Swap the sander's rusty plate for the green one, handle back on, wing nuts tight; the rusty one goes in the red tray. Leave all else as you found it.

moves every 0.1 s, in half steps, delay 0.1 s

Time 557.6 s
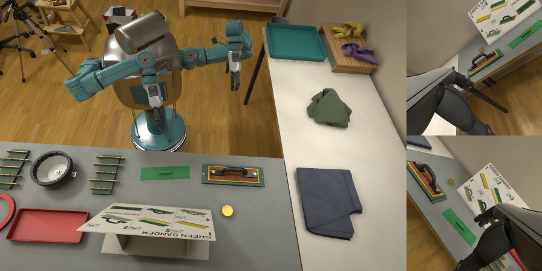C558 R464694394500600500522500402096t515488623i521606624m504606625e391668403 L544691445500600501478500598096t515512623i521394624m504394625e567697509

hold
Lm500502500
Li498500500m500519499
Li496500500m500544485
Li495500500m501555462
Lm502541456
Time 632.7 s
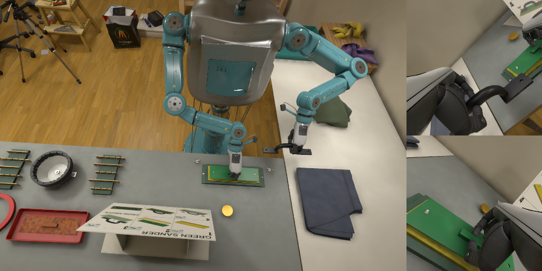C558 R549744347503600494487494401003t516533607i518557609m506545563e482681396 L609712366501600501504499600007t517470607i518440609m506455563e670661435

R500506500
R498508500
R500498500
hold
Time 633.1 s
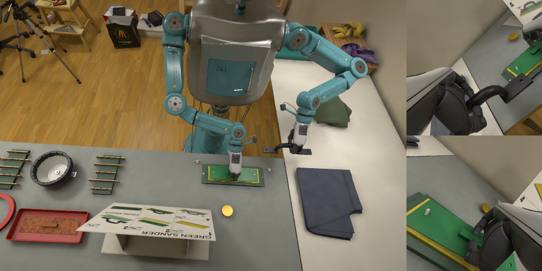C558 R549744347503600494487494401003t516533607i518557609m506545563e482681396 L609712366501600501504499600007t517470607i518440609m506455563e670661435

hold
hold
hold
hold
R498490500500500498500
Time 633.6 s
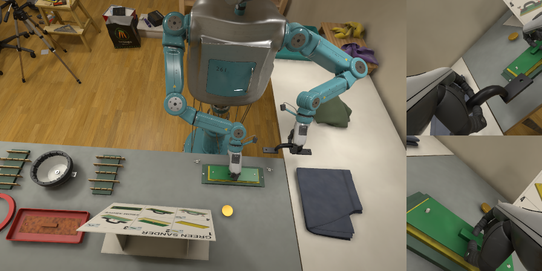C558 R549744347503600494487494401003t516533607i518557609m506545563e482681396 L609712366501600501504499600007t517470607i518440609m506455563e670661435

R498482502
R498480502498500498500
R500482502
R500488500500500498500
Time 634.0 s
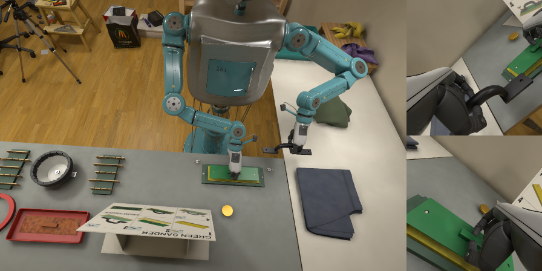C558 R549741347505600493487494401003t516533607i518557609m506545563e480681396 L609712366501600501504499600007t517470607i518440609m506455563e670661435

hold
hold
hold
R500500502
R502504502
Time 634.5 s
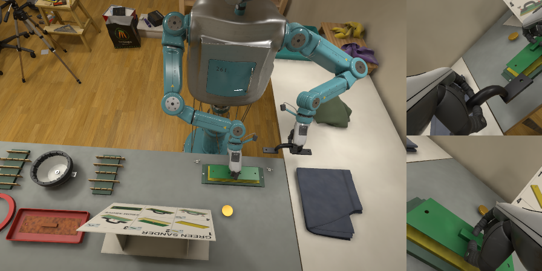C558 R549741347506600493487494401003t516533607i518557609m506545563e480681396 L609712366501600501504499600007t517470607i518440609m506455563e670661435

R502508500 Lt501485491i505522483
R500510500
R500508500
R500508500
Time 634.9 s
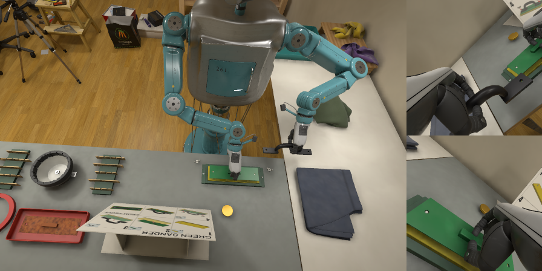C558 R549743347506600493487494401003t516533607i518557609m506545563e481681396 L609712366501600501504499600007t517470607i518440608m506455563e670661435

R502510500
R500510500
R500508500
R500508502
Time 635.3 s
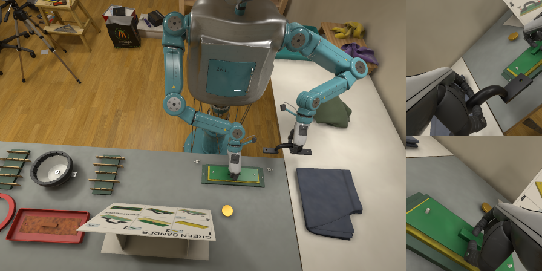C558 R549745347506600493487494401003t516533607i518557609m506545563e481682397 L609712366501600501504499600007t517470607i518440608m506455563e670661435

R502508502t504520488
R502508500
R500498500
hold
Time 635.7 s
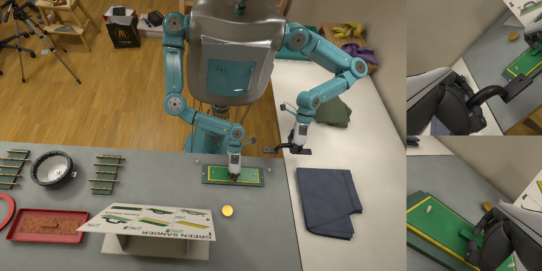C558 R550746347506600493487494401003t516533607i519557609m506545563e482683398 L609712366501600501504499600007t517470607i518440608m506455563e670661435

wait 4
R500496500t503518490i504480485
Rt502509496i502490494
Rt500499500i499500500
R500496500i500501500
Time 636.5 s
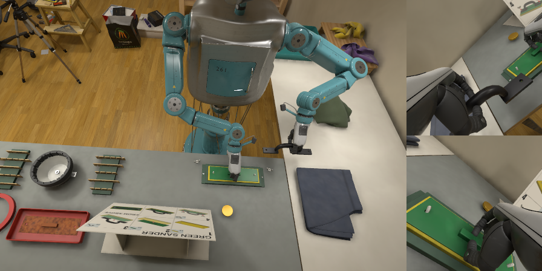C558 R550746347506600493487494401003t516533607i519557609m506545563e482683398 L609712366501600501504499600007t517470607i518440608m506455563e670661435

R500492500t500498500i500502500 Lt500485492
R498486502t500498499i500502499
R483462509500496502500t500495501i500504500
R463440518502490502500t500492500i499511499m500499505 L494500498
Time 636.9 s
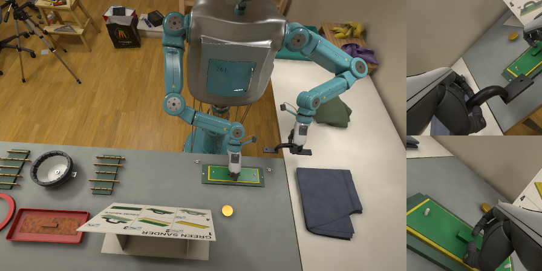C558 R547740348505600493489494401010t516528608i518561609m506545563e479682397 L609712366501600501504499600007t516470607i518440608m506455563e670661435

R436452530504484504500t500493500m500500506 L461506485
R415480539504478504500t501502499i499502499m500500506e395480505 L424512473
R405500544506476504500t501504499m500500506e389478517 L406514468502500502500
R403504544506476504500m500499505e390476527 L406514468
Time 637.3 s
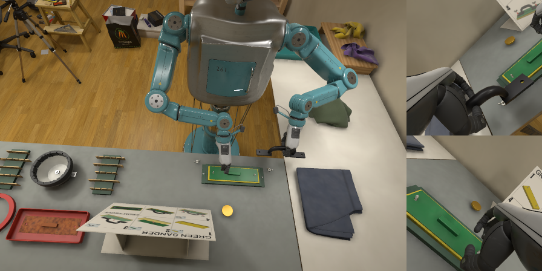C558 R532735355504600495503495400013t517527607i517566608m506544570e458677398 L596715362500600501504499600007t516470607i518440608m506455563e659675426

R405502548506474506500e393474537 L406512470
R409506550506474506500e401472544 L404510470500502500500
R419526543504478504500e419478545 L404510470
R434546532504482504500 L408514468500502502500
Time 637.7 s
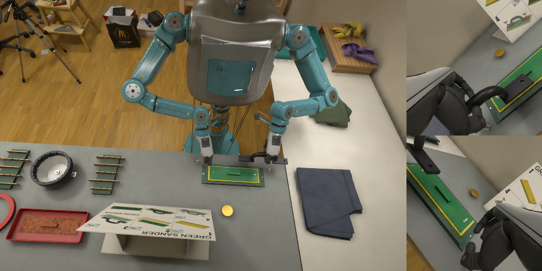C558 R511739366500600499522499403011t517528606i517565608m506543574e437672406 L573718354500600502505498600007t516470607i518440608m506455563e641686413

R461552520504490502500 L408514468
R484546507 L408514468500500502500
R496530502 L414524468
L428536471500500502500
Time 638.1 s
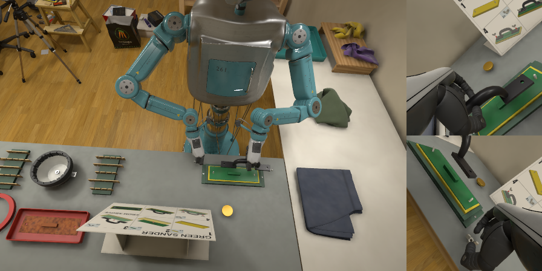C558 R507747367499600500525500403011t517528606i517565608m506543574e434674411 L556721348499600503505497600007t516470607i518440608m506455563e622690405

L455540483e462506492
R502500502 L480538495
L496524498
hold
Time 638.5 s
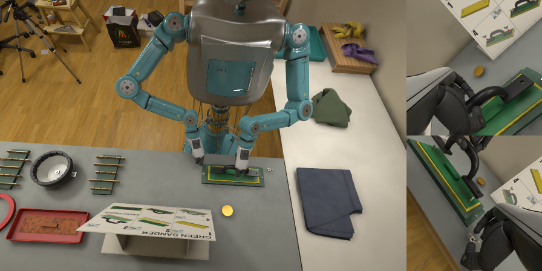C558 R507747368499600500525500403011t517528606i517565608m506543574e434674411 L550729345498600503505497600007t516470607i518440608m506455563e617692404

hold
hold
L502504502500498502500
L502510504500494502500
hold
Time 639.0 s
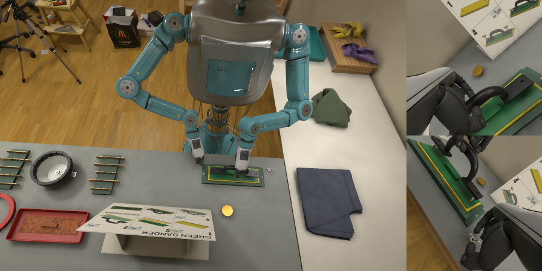C558 R507747368499600500525500403011t517528606i517565608m506543574e434674411 L550730346497600502503498600007t516470607i518440608m506455563e617692405

hold
L500500500
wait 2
L500504500
L500508500
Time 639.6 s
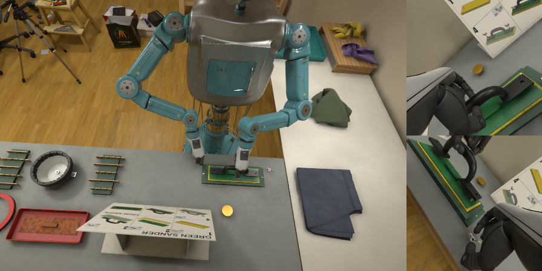C558 R507747368499600500525500403011t517528606i517565608m506543574e434674411 L550730346497600502502498600007t516470607i518440608m506455563e617693405

L500512500
L500510500
L500510500
L500510502
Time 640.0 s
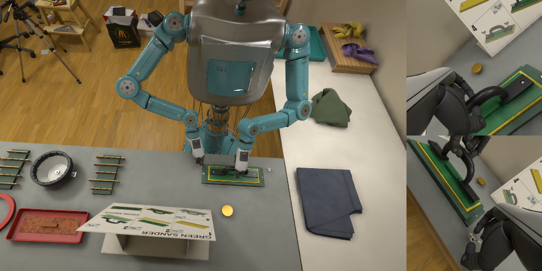C558 R507747368499600500525500403011t517528606i517565608m506543574e434674411 L550733346497600502502498600007t516470607i518440608m506455563e617693406

L500510502
L500508500
L500508500
L500508500
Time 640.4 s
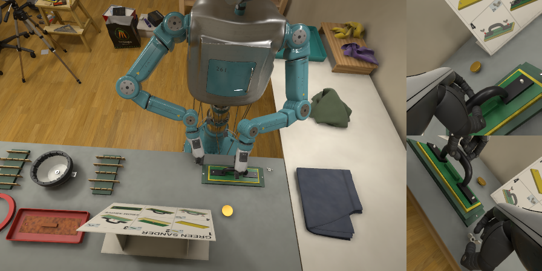C558 R507747368499600500525500403011t517528606i517565608m506543574e434674411 L550734346497600502502498600006t516469607i518441608m506455563e617694406

L500508500
L500500500
hold
L500500500
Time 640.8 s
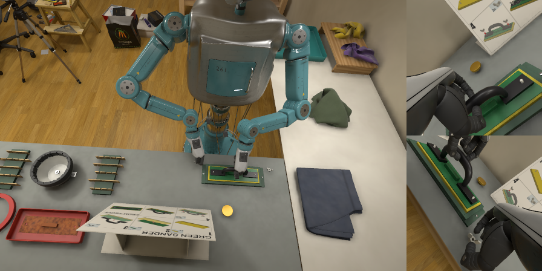C558 R507747368499600500525500403011t517528606i517565608m506543574e434674411 L550734346497600502502498600006t516469607i518441608m506455563e617694406

hold
hold
hold
L500498500t501491495i503514491
L500496500t500498499i500503499
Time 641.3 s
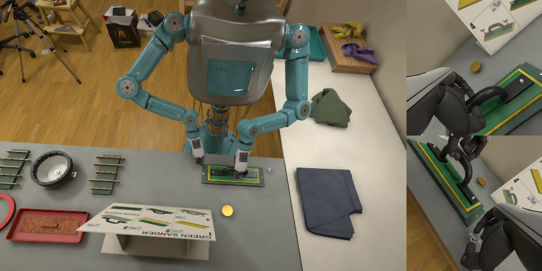C558 R507747368499600500525500403011t517528606i517565608m506543574e434674411 L550734346497600503502498600007t516469607i518440608m506455563e617694406

L500496500t500501500i500499500
L500496500t500502500
L500494500t500503499i500500499
L504488502t500503499i500499499
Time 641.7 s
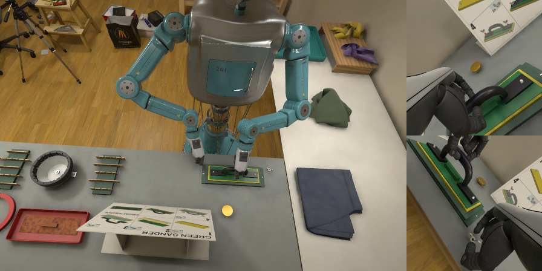C558 R507747368499600500525500403011t517528606i517565608m506543574e434674411 L550733346497600502502498600010t516472607i518438609m506455563e617694406

L526472508500506500500t499507499i499492499m500501503
L551460515500514498500t499512501i498486499m500501507
L575472525498522498500t500507500i499489499m500502507
L590492532498526498500t500502500i499495500m500500506
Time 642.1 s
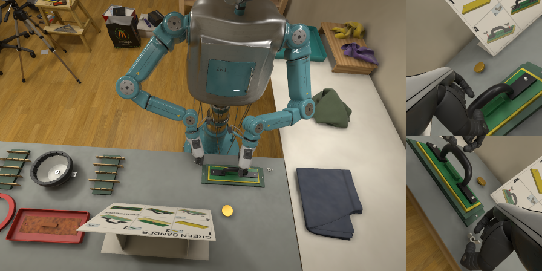C558 R507747368499600500525500403011t517528606i517565608m506543574e434674411 L559727349498600502512499599026t516482607i516426607m506457569e628691408

L598502536498528496500t501499499m500500505
L598508536498526496500t501497499i500502500e607454551
L594524528500520498500
L589544520500514500500t500492499i501507498m500500498
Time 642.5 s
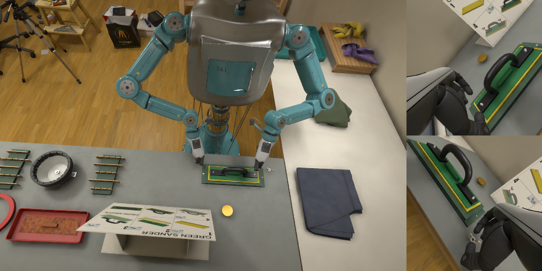C558 R507747368499600500525500403011t517528606i517565608m506543574e434674411 L578728356501600500528500596024t517480606i516426607m506457574e650683420

L580560509500508500500t500497500i500504500m500500501
L566570502i500504501m500500501
L542564501t500499500i500504501
L520550501t500498500
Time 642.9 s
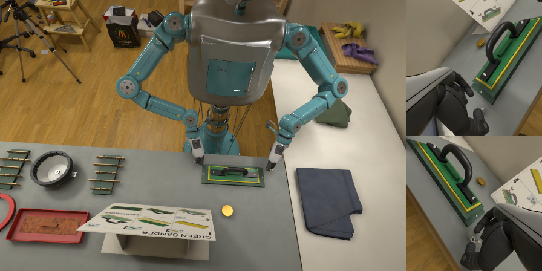C558 R507747368499600500525500403011t517528606i517565608m506543574e434674411 L594743358501600500533500594016t517476606i517432608m506457574e657679428

L504528500t500497500
L500510500i500503499
Lt501491497i502510496m500500498
Lt501499500i500501500m500499500
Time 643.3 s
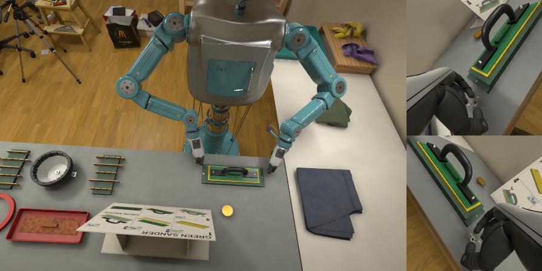C558 R507747368499600500525500403011t517528606i517565608m506543574e434674411 L594746358501600500533500594012t517473606i518436607m506457574e657681429

R500502498500502500500i500498500 L500502498500502500500t501500501m500500501
R495510488500512500500t500499500i500498499 L501508484500510500500i499498502m500500501
R491520477500520500500t500502499i501495498m500500499 L504516472500518500500t500497499i500503499m500500499
R493522480500516500500t500501500i500499500m500500501 L502516476500514500500t500499500i500501500m499500500
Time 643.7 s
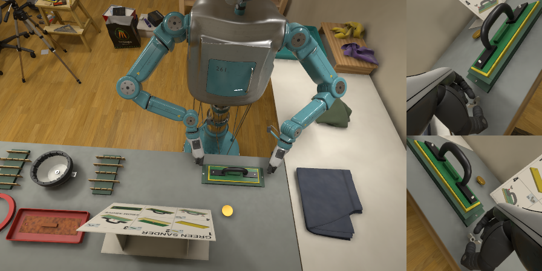C558 R507748366499600500520500402011t517528606i518564608m506543574e436676410 L595748356501600500538500593009t518471606i518437607m506457574e656680426

R499518490498508500500t501504499i501496499m500500499 L501514490500506500500t500499500i500499500m500500501
R500516500t501501501i500502501m500501501 L500514498i500498501m500500501
R498512500t500502500i500498500 L502514500t500498501i500502501
R500506500500496500500t500504501i500496501 L502508500500496500500t500495500i500504500
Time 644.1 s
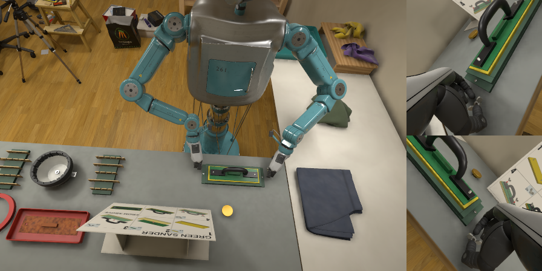C558 R506752364499600499514500401007t518531606i518562608m506544574e437678411 L595751354501600500542500591007t518469606i518437608m506457574e655681425

R500502500500492500500 L500502500500492500500i500505500
R498500500500492500500t500504500i501495500 L498500502500490500500t500496500i501505500
R498502500500490500500t500499499i500499499 L500500502500490500500t500500499i500502499
R498502498500490500500t500503497i501496497m500500499 L500500500500492500500t500496497i501505497m500500497
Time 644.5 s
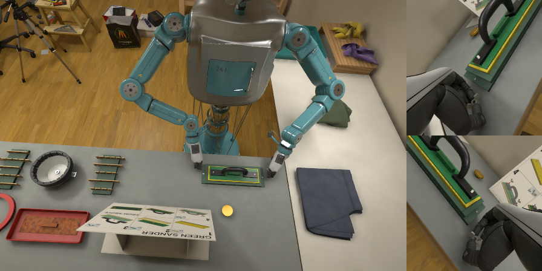C558 R506753364499600499520499402003t518533607i519558608m506544574e436677411 L595751354501600500536500593002t518466607i518441608m506457574e654682426

R498500498500490500500t500507496i501493496m500500497 L500500500500492500500t501492495i502508495
R500500500500492500500t501510495i502491495 L500500500500490500500t501491495i502508495m500500497
R500500500500492500500t501506497i501494497m500500497 L500500500500490500500t501490496i502510495m500500497
R500500500500490500500t501503498i501496498m500500497 L500498500500490500500m500500497
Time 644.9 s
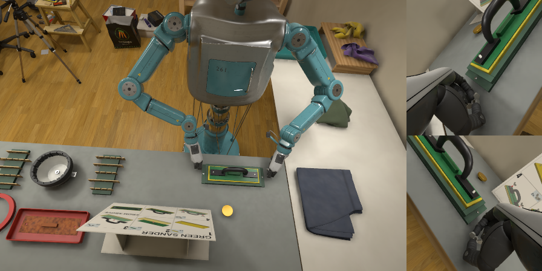C558 R506753364499600499527499404002t518534606i519558608m506544571e436676411 L595751354501600500530500595001t518465606i519442608m506456571e653684427

R502498500500490500500i500496498m500500497 L500498500500492500500m500500497
R500494500m500500497 L500494500m500500497
R502484498m500500497 L500484500500498500500
R506454494e493474486 L494452498m500500497
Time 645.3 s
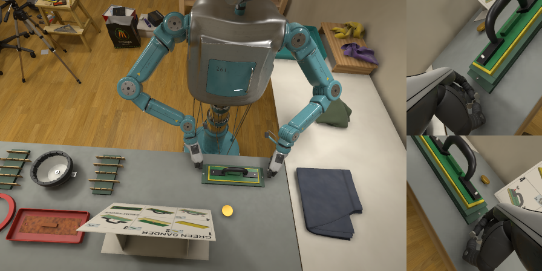C558 R506752364499600499531499405003t518534606i518558608m507544568e435675411 L595750354500600500526499596001t518465606i520442608m506456567e653684428

R515428489m500500497 L484426493500498500500
R536438468502508500500 L461438483500486500500m500500497e480502469
R561464450502516500500m500500497 L440468474500474498500
R572486439500518500500m500501498 L422488465500468498500
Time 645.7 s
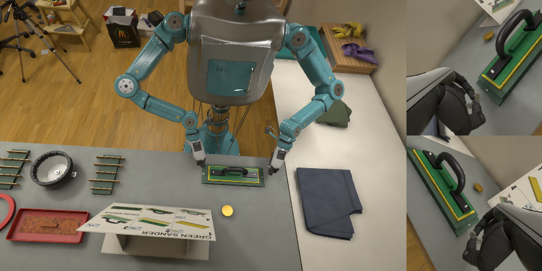C558 R512740359500600500527500404003t518534606i518558608m507544564e440671403 L589738351500600500519500598001t518465606i520442608m506456564e649685422

R568500442500516500500 L420498463500468500500m500498499
R551512457500510500500t500504498i501495497 L440510474500476500500
R532520476498506500500t500505498i501494497 L467520486500486500500
R515514491t500506497i502493496 L486518493
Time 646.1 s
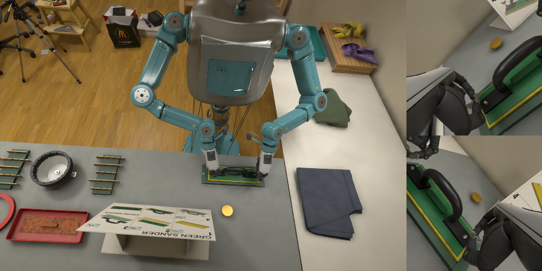C558 R524741349499600500518501402003t518534606i518558608m507545563e454674397 L576739345501600501499499600002t518465606i520442608m506455563e633693415

Rt500505498i501494497
R500500500t500503499i501496498 L500500500498500500500
hold
Rt500503498
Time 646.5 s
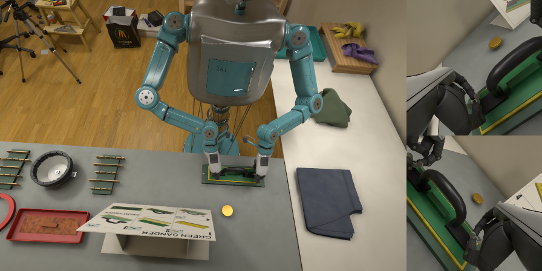C558 R525742348499600499517500401003t518534606i519558608m507545563e455675398 L575741344501600500498500600002t518465606i520442608m506454563e633693415

R500502500500502500500t500505498i501494498 L500500500500502500500
R500504502500512500500e508500497 L500502502500514500500
R498504504500522500500 L502506502500524500500
R498506504500524500500 L506506502500530500500
